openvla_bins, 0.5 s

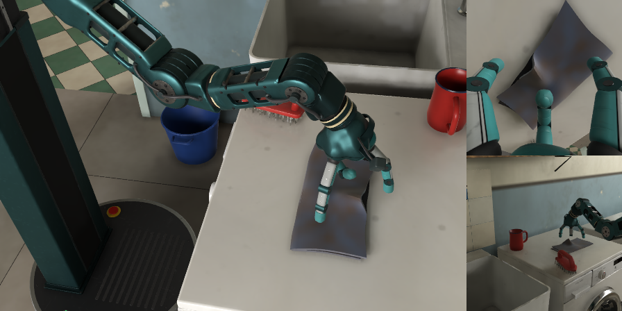R 201 56 1002, 9 77 64, -99 0 13, 108, tips 0 -81 152, 73 42 152, 19 -11 99. Camera 807, -7 -71 -70

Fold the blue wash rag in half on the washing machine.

138 121 121 130 131 130 185 128 128 128 128 128 128 128 128 128
